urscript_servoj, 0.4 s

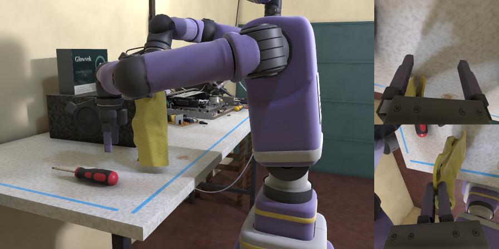R joints 112 11 -91 98 107 -64 81, 331 112 194, -3 43 -90, 6 -90 -43, 5. L joints 85 33 -82 81 79 -88 -110, 440 127 59, 0 0 -100, 38 -93 0, 65. Torso joints 256. Camera -62 814 298, 38 -90 -22, -92 -39 0
servoj([1.9609, 0.2000, -1.5946, 1.7050, 1.8714, -1.1241, 1.4142]) # right
rq_move(237) # right
servoj([1.4890, 0.5803, -1.4388, 1.4200, 1.3767, -1.5400, -1.9243]) # left
rq_move(12) # left
set_torso([0.256])

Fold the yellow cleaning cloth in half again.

servoj([1.8990, 0.3819, -1.6140, 1.8598, 1.8424, -0.9813, 1.3654]) # right
rq_move(238) # right
servoj([1.4927, 0.5824, -1.4372, 1.4244, 1.3784, -1.5439, -1.9224]) # left
set_torso([0.254])
